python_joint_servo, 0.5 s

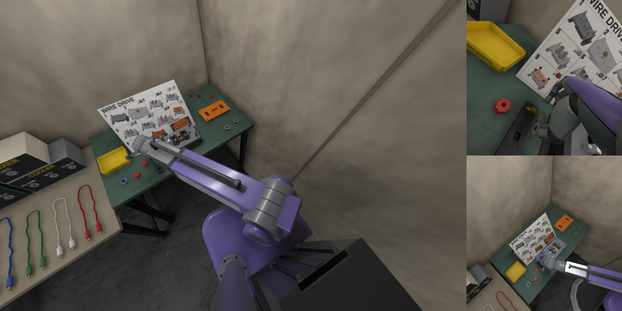R joints -32 80 114 -20 -48 33, 653 345 61, 0 -1 -100, 99 15 0, 8, tips 17 29 104, 18 67 105, 7 36 86, -9 31 78, -18 32 70. Torso joints 713. Base. Camera 15 142 826, 45 -23 -86, -46 -89 0
arm.servo_j([-0.566, 1.400, 0.114, -0.351, -0.829, 0.580])
arm.gripper.move(0.008)
arm.move_thumb(0.017, 0.029, 0.104)
arm.move_index(0.018, 0.067, 0.105)
arm.move_middle(0.007, 0.036, 0.086)
arm.move_ring(-0.009, 0.031, 0.078)
arm.move_little(-0.018, 0.032, 0.070)
torso.move(0.713)
base.move(0.000, 0.000, 0.000)

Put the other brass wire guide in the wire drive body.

arm.servo_j([-0.572, 1.372, 0.119, -0.351, -0.803, 0.592])
arm.move_thumb(0.017, 0.028, 0.104)
arm.move_index(0.017, 0.068, 0.105)
arm.move_middle(0.006, 0.036, 0.086)
arm.move_ring(-0.009, 0.031, 0.077)
arm.move_little(-0.017, 0.032, 0.070)
